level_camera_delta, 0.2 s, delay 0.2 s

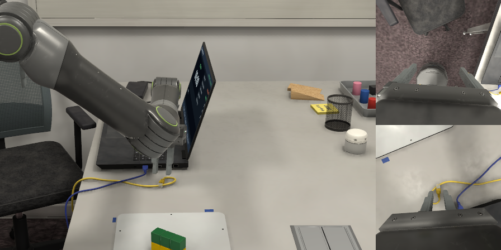R -65 735 1467, -5 97 -23, -98 0 22, 25. L -530 578 1708, 0 100 0, 100 0 1, 110. Camera 778, 0 38 92, 100 0 0

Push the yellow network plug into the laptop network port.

R499503500500500500503 L500501500500500500500
